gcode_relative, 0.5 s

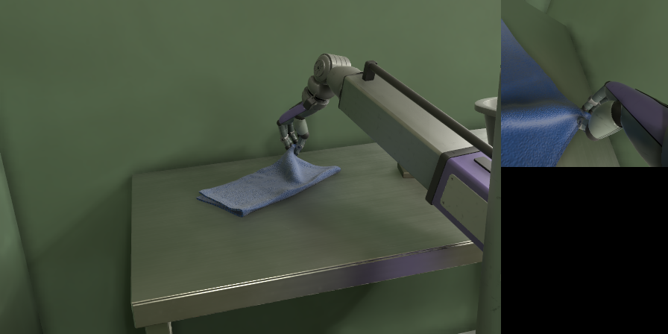R 489 691 42, 10 -2 -99, 8 100 -1, 0, tips 16 44 120, 21 59 122, 4 56 122, -12 53 119, -28 55 107. Camera -543 154 388, 80 52 -31, 53 -85 -6

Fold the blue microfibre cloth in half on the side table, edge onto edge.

G91 G1 X3.1 Y-5.8 Z6.2 A-1.8 B-18.2 C-6.4 S0.0
